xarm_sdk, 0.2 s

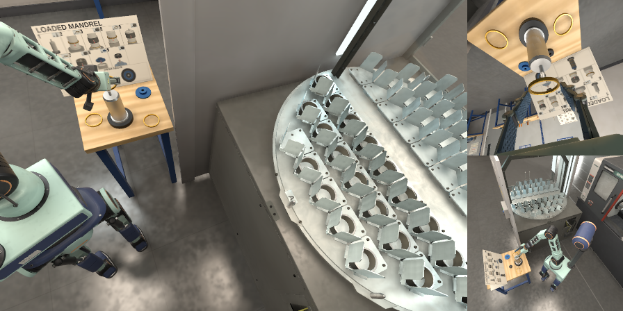R 276 -417 256, 57 -41 -71, 59 81 1, 73. Base. Camera -497 -198 1032, 24 -41 -88, -70 -70 14
arm.set_servo_cartesian([275.6, -416.7, 256.0, 179.1, 44.7, 143.3])
arm.set_gripper_position(452)
base.move(0.0, 0.0, 0.0)

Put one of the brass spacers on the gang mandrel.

arm.set_servo_cartesian([274.6, -414.4, 242.0, 179.1, 44.8, 143.3])
arm.set_gripper_position(403)
